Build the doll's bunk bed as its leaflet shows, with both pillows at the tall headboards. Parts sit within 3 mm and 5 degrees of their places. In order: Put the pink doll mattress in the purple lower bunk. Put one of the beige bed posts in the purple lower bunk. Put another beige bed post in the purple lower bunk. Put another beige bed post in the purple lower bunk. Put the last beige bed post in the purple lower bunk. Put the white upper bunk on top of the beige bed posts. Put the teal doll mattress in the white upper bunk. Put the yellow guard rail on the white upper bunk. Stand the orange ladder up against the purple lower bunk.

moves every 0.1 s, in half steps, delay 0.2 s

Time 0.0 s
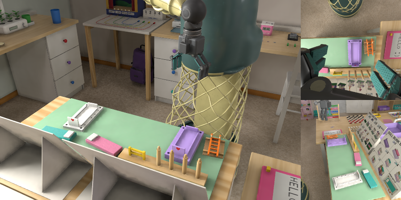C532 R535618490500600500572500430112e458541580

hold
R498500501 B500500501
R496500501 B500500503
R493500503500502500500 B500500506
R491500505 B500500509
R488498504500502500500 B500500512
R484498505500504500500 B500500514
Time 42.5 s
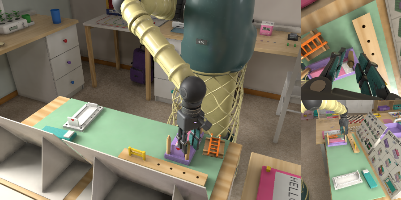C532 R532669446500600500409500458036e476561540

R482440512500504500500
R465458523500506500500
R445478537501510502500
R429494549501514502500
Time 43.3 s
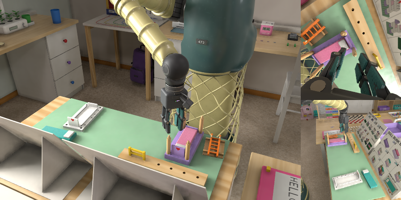C532 R516654458499600499405499469036e462548554

R403500565501518502540
R405498564503520500540
R405500564502520499540
R403498565500518500532
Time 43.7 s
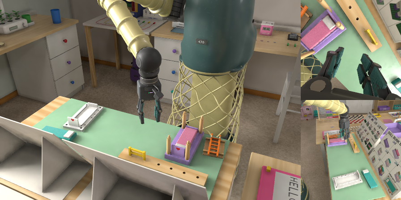C532 R494654472500600499402499482059e447543570

R402498566501518502500
R405500564503520500500
R405500564503520500500
R403506565501518502500
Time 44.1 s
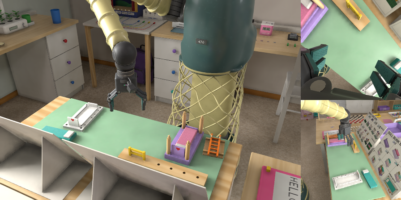C532 R473654487500600499400500497112e435542587

R406516565500518500500
R406536565500520500500
R405558564501520502500
R405574561501518502500
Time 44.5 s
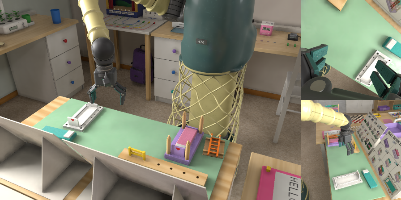C532 R452656501500600499401501512112e424543605

R410584560501518502500
R417580556501516502500
R434564545500514500500
R452544533500510500500
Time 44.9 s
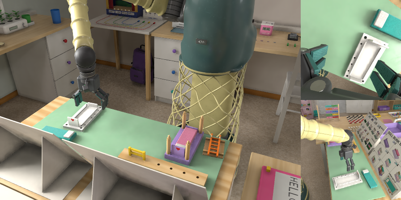C532 R431671515500600500403500526112e417551617

R474520519
R486506508500502503500
hold
hold
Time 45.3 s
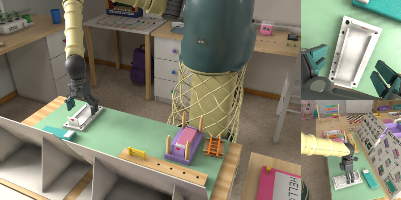C532 R420682523501600500406501533112e413557623

hold
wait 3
R503498500
hold
hold
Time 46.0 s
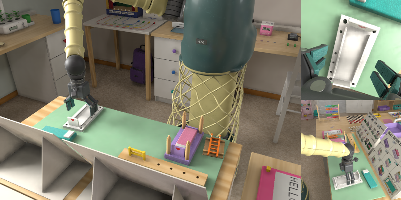C532 R419682523500600500406500534112e413557623

R504504502
R505510503502502499500
R505528503
R503542500
R500538500
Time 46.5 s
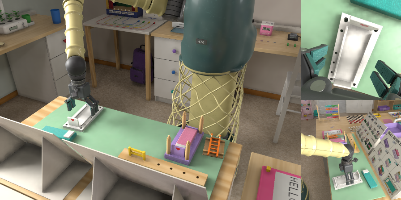C532 R420684524500600500406500534112e413557622

R500524500
R501510502
hold
R502498499
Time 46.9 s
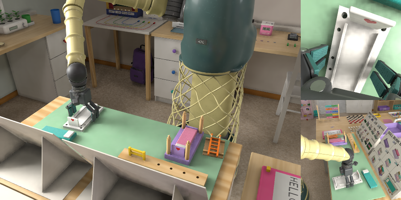C532 R420691524500600501406500534112e412561619

R502500499500500500478
hold
hold
hold
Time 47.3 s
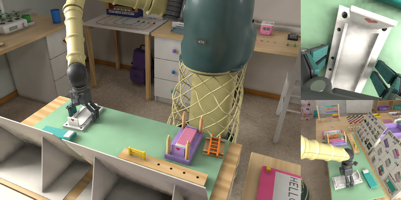C532 R420691524500600501406500534107e412561619

hold
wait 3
R503490500498500501500
R506476498
R517450492
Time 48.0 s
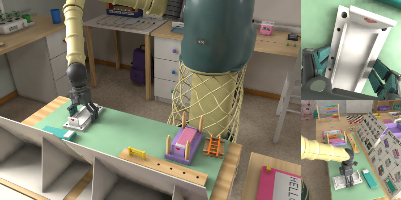C532 R420691524501600501406500534100e412561619

R532424485
R554404475
R573396467502502499500
R590400458
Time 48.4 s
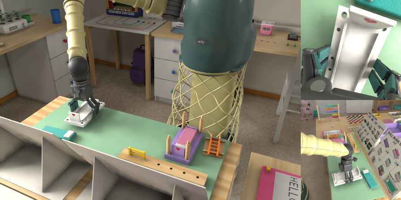C532 R423681522500600499406500534100e414556621

R600412453502502499500
R606438450502502499500
R606462450500504500500
R605482449
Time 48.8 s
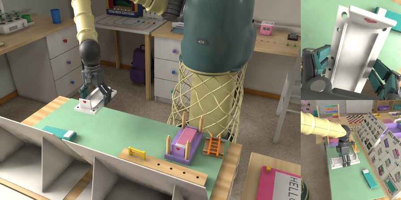C532 R442660513500600500407500536100e420543616

R606494450500502500500
R606498450
R605498452499502498500
R605498452499502498500
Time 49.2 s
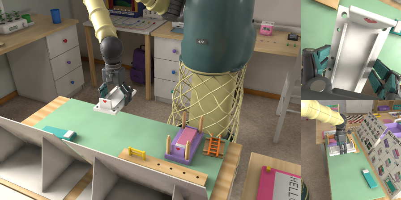C532 R465655502500600500408500538100e430537600

R605500452500502500500
R605498449500502500500
R604498450499502498500
R603498453499502498500
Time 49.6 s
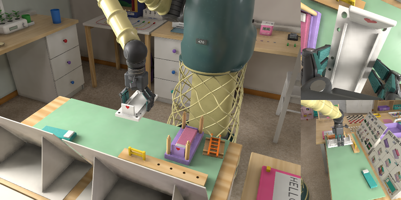C532 R488655491500600501408500540100e442535582

R603498453499502498500
R602498451500502500500e572500437
R599498454500502500500e572502439
R584500461e559504452
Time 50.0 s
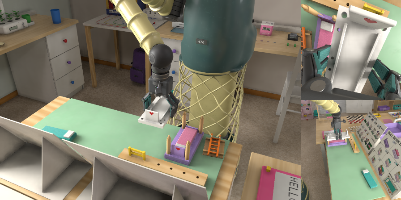C532 R511655480500600501409500541100e456535567

R566502470497502500500
R543514480
R526524487
R511526494
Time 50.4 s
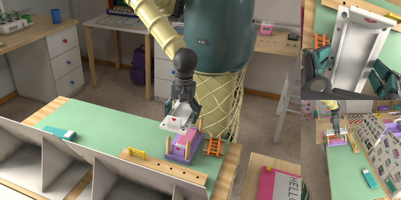C532 R530656471500600501410500543100e470536555

R504520499
hold
hold
R500498500
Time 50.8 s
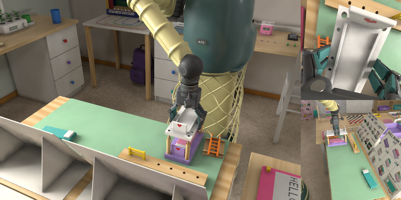C532 R533661470500600500410500543100e473539552

hold
hold
hold
R498498501
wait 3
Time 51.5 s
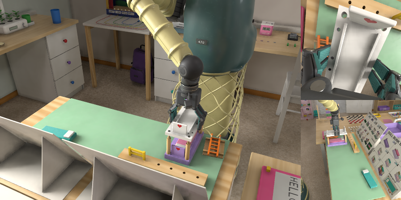C532 R533661470500600500410500543100e473539551

R501500502
R500502503
R501504504502502499500
R503506503
R501508502
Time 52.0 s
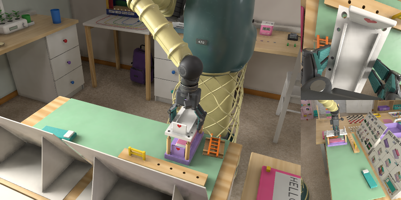C532 R533662470500600500410500543100e473539552

R500510500
R500510500
R500510500
R500510500
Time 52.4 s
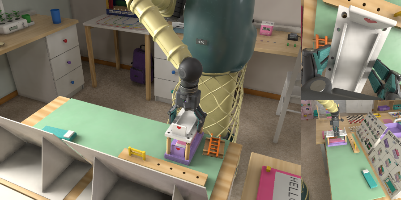C532 R533663470501600501410500544100e473541551

R500510500
R500508500
R501504502
R501502502
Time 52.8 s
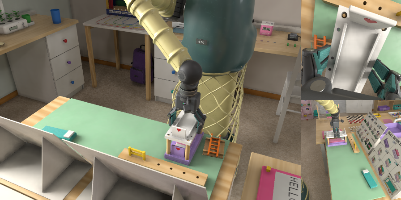C532 R533666470501600501410500544100e473542550

hold
hold
R500502500500500500514
hold
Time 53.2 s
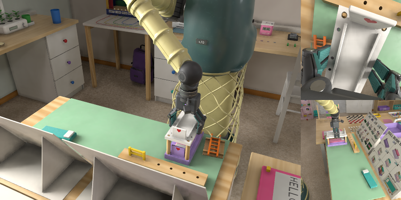C532 R533667470501600500410500544100e473542550

R500500500
hold
R500496500
R500488500
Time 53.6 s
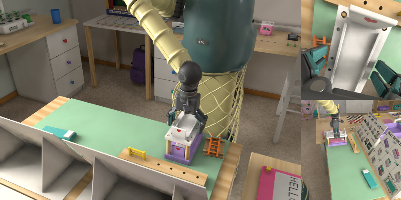C532 R533667470501600500410500544112e473542550

R498476501500498500500
R487462503500494500500
R471454505500490500500
R448466509500482500500
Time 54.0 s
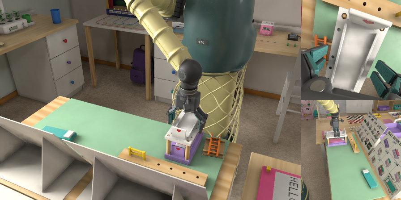C532 R533664470501600500410500543112e472541551

R426486511500474500500
R405498512500468500500
R392500515500462500500
R386500518500460500500
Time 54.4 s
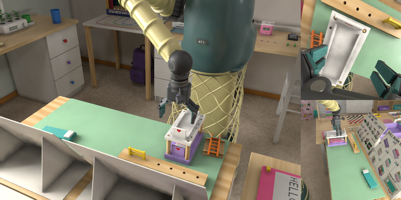C532 R522657472501600500405501530112e463539558

R383500517501460502464
R386500518501460502500
R386500518500458500500
R384500516500460500500
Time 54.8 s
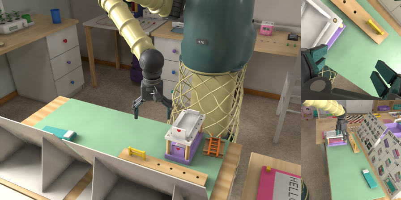C532 R497657476501600500400501501112e446545570

R384498516501460502500
R387500516501458502500
R386500518498458501500
R386500518498460501500
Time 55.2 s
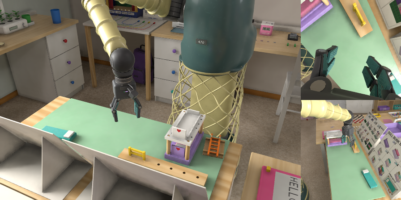C532 R471657480501600501405501469076e433551582

R383498517500460500500
R384502516500460500500
R387506516501460502500
R384522516500458503500
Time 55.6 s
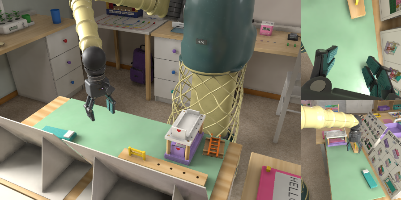C532 R445658484501600500419501441076e424557594

R387540516498458501500
R389562518500460500500
R396574514500464500500
R414570511498470501500
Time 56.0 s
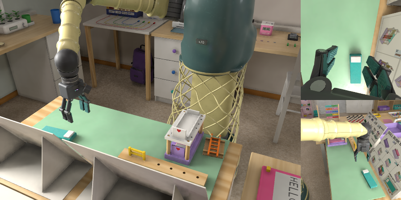C532 R420663487501600500442501418076e418566601

R435552509498476501500
R461528506500484503500
R481512502500492503500
hold
